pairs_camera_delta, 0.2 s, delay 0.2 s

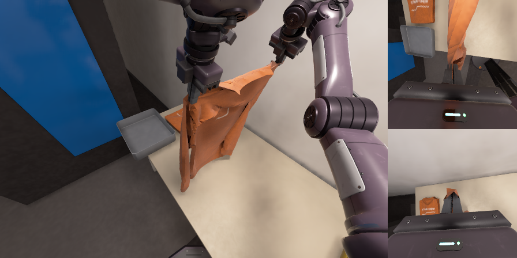R 364 -288 591, 28 25 93, 59 71 -37, 3. L -4 -87 393, -13 53 84, 58 73 -37, 3. Base. Head 0 45. Camera 849, 0 -71 -71

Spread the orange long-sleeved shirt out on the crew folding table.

R: position x=+12 y=+5 z=-11 rotation rx=+0.8 ry=+0.0 rz=+0.3 grip=+1 | L: position x=+8 y=+6 z=-11 rotation rx=+0.3 ry=-0.6 rz=+0.3 grip=-2 | base forward=-92 left=-70 turn_left=-0.1
